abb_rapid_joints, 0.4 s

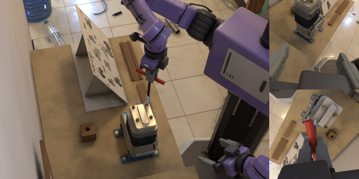R joints 129 70 81 127 71 131 93, 356 -242 462, 0 0 -100, 99 17 0, 13. L joints 106 65 70 124 -27 -53 -47, 395 63 365, -10 -80 -59, -99 13 0, 94. Torso joints 825. Base. Camera 1100 268 1592, -47 -37 -80, -66 75 5
T_ROB_R: MoveAbsJ [129.3,69.7,81.1,127.1,70.8,130.6,92.9], vmax, fine, tool0;
T_ROB_R: g_MoveTo 12.8;
T_ROB_L: MoveAbsJ [106.4,64.6,70.2,124.2,-27.3,-53.0,-47.4], vmax, fine, tool0;
T_ROB_L: g_MoveTo 94.0;
Set_torso [824.5];
Set_base [0.0,0.0,0.0];

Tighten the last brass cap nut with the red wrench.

T_ROB_R: MoveAbsJ [132.6,69.9,77.9,127.5,72.0,129.9,53.3], vmax, fine, tool0;
T_ROB_R: g_MoveTo 5.2;
